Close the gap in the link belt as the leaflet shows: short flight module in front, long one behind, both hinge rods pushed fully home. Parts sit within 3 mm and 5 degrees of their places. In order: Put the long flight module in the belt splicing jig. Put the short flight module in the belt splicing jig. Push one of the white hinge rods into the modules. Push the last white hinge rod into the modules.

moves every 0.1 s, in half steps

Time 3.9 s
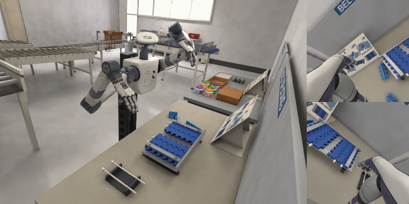C525 R475608458500600500583500444096t515488623i521606624m504606625r487607622l472604602e413626491 L556562536500600501417500556096t515512623i521394624m504394625r487393622l472396602e579552609

hold
R500496500 L500496500
R500488500e500488500 L500486500e500488500
R500474500e500474500 L500474500e500474500
R500462500e500464500 L500464500e500462500
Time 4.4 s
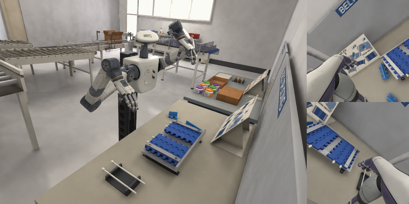C525 R475605458500600500583500444096t515488623i521606624m504606625r487607622l472604602e413623491 L556559536500600501417499556096t515512623i521394624m504394625r487393622l472396602e579549609

R500454500e500454498 L500454500e498456500
R500448500e500448496 L500446500e496452500
R500454500e500454498 L500454500e498456500
R500458500e500458500 L500460500e500460500
R500460500e500460500 L500460500e500460500
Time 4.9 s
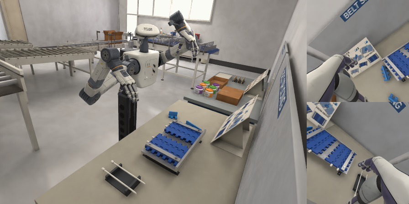C525 R475592458500600500583500444096t515488623i521606624m504606625r487607622l472604602e413610491 L556546536500600501417500556096t515512623i521394624m504394625r487393622l472396602e578537609

R500462500e500462502 L500462500e502462500
R500458500e500458500 L500458500e500458500
R500460500e500460500 L500460500e502460500
R500460500e500460500 L500460500e500460500
R500460500e500460500 L500460500e500460500
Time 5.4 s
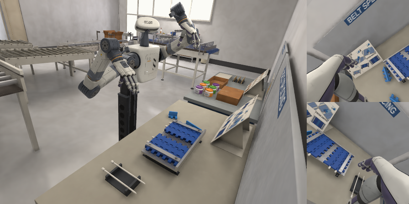C525 R475581458500600500583500444096t515488623i521606624m504606625r487607622l472604602e413599491 L556535536500600501417499556096t515512623i521394624m504394625r487393622l472396602e578526609

R500460500e500460500 L500460500e500458500
R500460500e500460500 L500460500e500460500
R500460500e500460500 L500460500e502460500
R500464500e500464502 L500464500e502462500
R500472500e500470504 L500472500e506466502
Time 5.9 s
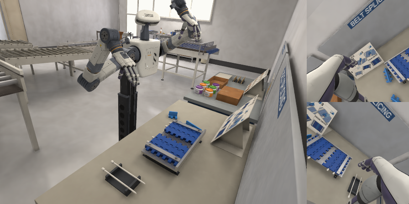C525 R475569458500600500583500444096t515488623i521606624m504606625r487607622l472604602e413589491 L556523536500600501417500556096t515512623i521394624m504394625r487393622l472396602e578515609

R500482500e500482504 L500482500e504476502
L500494500
R500500500
hold
hold
hold
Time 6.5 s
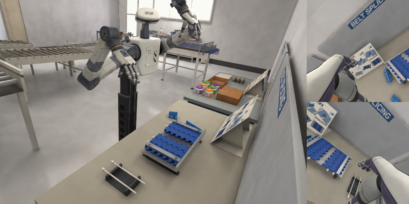C525 R475568458500600500583500444096t515488623i521606624m504606625r487607622l472604602e413586491 L556522536500600501417499556096t515512623i521394624m504394625r487393622l472396602e579512609

B500499497
B500493486
B500484468
B500476452
B501472443
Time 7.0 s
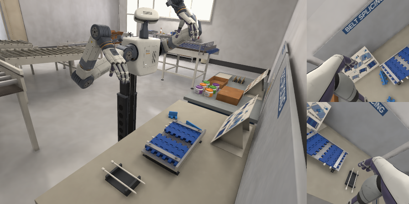C525 R459567455500600500578500437096t515488623i521606624m504606625r487607622l472604602e399586492 L547522526499600500422499563096t515512623i521394624m504394625r487393622l472396602e575512596

B503470439
B504472443
B504478453
B503486470
B501495487
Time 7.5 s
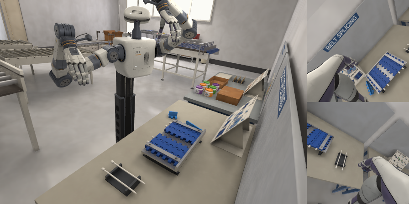C525 R420568447501600500564500423096t515488623i521606624m504606625r487607622l472604602e371586497 L519522500500600501436499577096t515512623i521394624m504394625r487393622l472396602e562512565

hold
hold
hold
hold
hold
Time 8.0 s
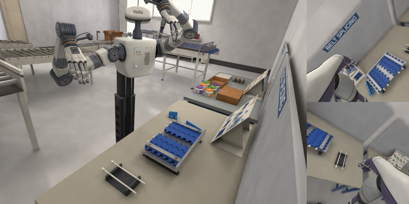C525 R421568448500600500564500423096t515488623i521606624m504606625r487607622l472604602e371586497 L520522501500600500436500577096t515512623i521394624m504394625r487393622l472396602e562512565

hold
hold
hold
hold
Lr500502500
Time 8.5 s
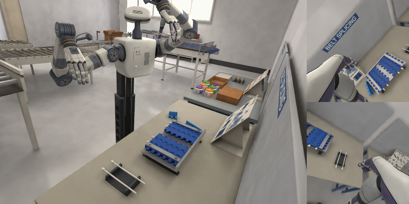C525 R421568448500600500564500423096t515488623i521606624m504606625r487607622l472604602e370586497 L520522501500600501436500577096t515512623i521394624m504394625r487393622l472396602e562512565

Li501500500m501500500r500520501l501508504
Li502500500r501552487l503537506
Lm502500500r502563458l507561486
Li502500500r502544447l507556457
Lr502516459l505528452
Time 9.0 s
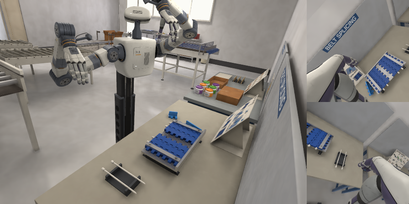C525 R420568448500600500564500423096t515488623i521606624m504606625r487607622l472604602e370586497 L520522501500600501436500577096t515512623i523395624m506394625r489459585l478457591e562512565

Lr501502485l501504470
Lr500500498l500499493
Lr500500498l500500498
Ri499500500m500493500r500499500 Lr500499497
Ri497500500m500467494r500480501l501492504
